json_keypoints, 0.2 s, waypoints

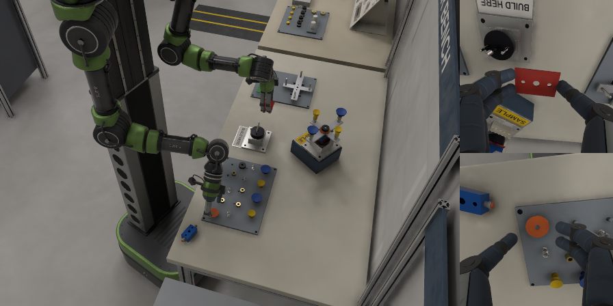R 385 -127 59, 0 0 -100, -33 94 0, 52, tips 0 -35 146, 12 34 146, -12 34 147. L 300 353 145, 12 2 -99, -35 94 -2, 54, tips 0 35 145, 12 -35 146, -12 -35 146. Base. Camera 940 -794 1374, -38 52 -76, 81 59 1
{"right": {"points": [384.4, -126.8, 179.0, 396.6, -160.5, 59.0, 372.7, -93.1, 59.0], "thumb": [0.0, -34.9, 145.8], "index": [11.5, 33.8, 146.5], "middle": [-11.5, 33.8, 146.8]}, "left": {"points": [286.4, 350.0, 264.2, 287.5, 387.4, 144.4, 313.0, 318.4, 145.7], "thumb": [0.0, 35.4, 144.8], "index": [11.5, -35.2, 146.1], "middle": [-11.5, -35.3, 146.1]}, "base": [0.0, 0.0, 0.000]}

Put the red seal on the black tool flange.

{"right": {"points": [384.2, -127.0, 179.1, 396.5, -160.8, 59.1, 372.5, -93.2, 59.0], "thumb": [0.0, -35.2, 145.9], "index": [11.5, 33.6, 147.0], "middle": [-11.5, 33.8, 147.0]}, "left": {"points": [292.8, 293.7, 256.3, 299.0, 323.6, 136.6, 319.5, 268.4, 138.3], "thumb": [0.0, 27.0, 143.7], "index": [11.5, -28.8, 145.2], "middle": [-11.5, -28.8, 145.2]}, "base": [0.0, -0.1, -0.001]}
